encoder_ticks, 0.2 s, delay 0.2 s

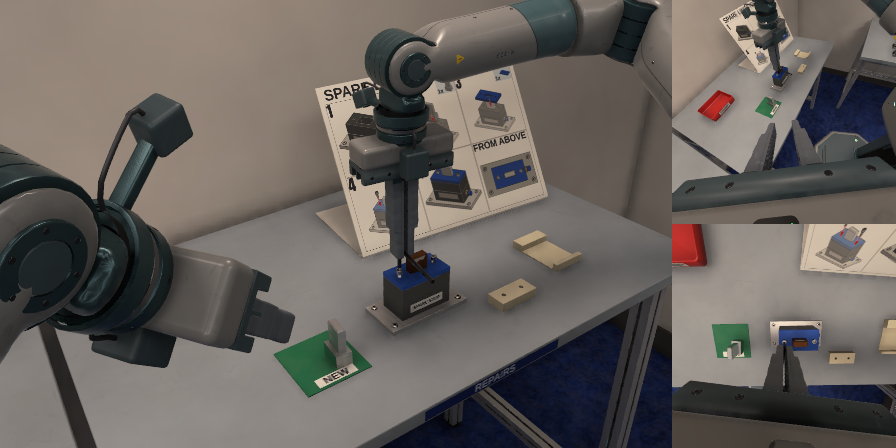R joints 117 48 -108 113 -73 86 90, 542 -256 125, 0 0 -100, -47 -88 0, 4. L joints 87 52 -46 134 -70 76 13, 435 104 277, 18 -68 -71, -97 -26 0, 30. Torso joints 605. Base. Camera 122 359 586, 57 -65 -49, -77 -64 -5
3374,2595,825,3335,1219,3024,3068,4,3039,2642,1524,3571,1253,2915,2191,30,605,0,0,2048

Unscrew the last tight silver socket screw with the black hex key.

3383,2583,853,3256,1358,3058,3144,0,3042,2620,1512,3570,1232,2912,2207,30,605,0,0,2048
